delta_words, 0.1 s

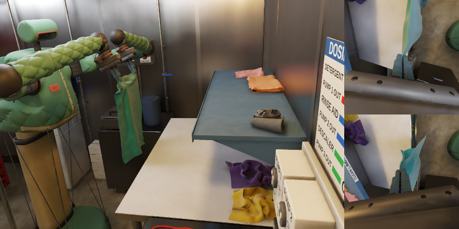R -287 299 1377, 37 93 -3, -93 37 7, 2. L -243 301 1594, 35 93 -13, -87 37 32, 2. Base. Camera 1646, -3 34 94, 100 8 0

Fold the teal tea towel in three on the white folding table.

R left 1 down 4 tipaway 0 close 2 L down 4 tipaway 0 open 1 B500500500
